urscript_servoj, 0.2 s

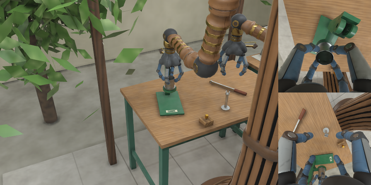R joints -28 -20 10 128 4 -107 -79, 366 -168 1058, 0 0 -100, -14 99 0, 109, tips 0 -65 179, 65 0 179, 0 64 179, -64 0 179. L joints -22 11 8 84 -1 -95 143, 601 99 970, 0 0 -100, 63 -77 0, 55, tips 0 37 178, 36 0 178, 0 -38 179, -38 1 179. Torso joints 712. Base. Camera -640 1020 1854, 74 -41 -54, -51 -86 -4
servoj([-0.4814, -0.3561, 0.1699, 2.2287, 0.0620, -1.8715, -1.3727]) # right
rq_move(112) # right
set_thumb([0.000, -0.065, 0.179]) # right
set_index([0.065, 0.000, 0.179]) # right
set_middle([0.000, 0.064, 0.179]) # right
set_ring([-0.064, 0.000, 0.179]) # right
servoj([-0.3854, 0.1864, 0.1450, 1.4747, -0.0222, -1.6599, 2.4965]) # left
rq_move(183) # left
set_thumb([0.000, 0.037, 0.178]) # left
set_index([0.036, 0.000, 0.178]) # left
set_middle([0.000, -0.038, 0.179]) # left
set_ring([-0.038, 0.001, 0.179]) # left
set_torso([0.712])
set_base([0.000, 0.000, 0.0000])

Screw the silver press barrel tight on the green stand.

set_middle([0.000, 0.065, 0.179]) # right
set_ring([-0.065, 0.000, 0.179]) # right
servoj([-0.3764, 0.1885, 0.1315, 1.4696, -0.0249, -1.6584, 2.3889]) # left
rq_move(203) # left
set_thumb([0.000, 0.031, 0.176]) # left
set_index([0.028, 0.000, 0.174]) # left
set_middle([0.000, -0.026, 0.175]) # left
set_ring([-0.027, 0.000, 0.175]) # left
set_base([0.000, 0.000, -0.0002])
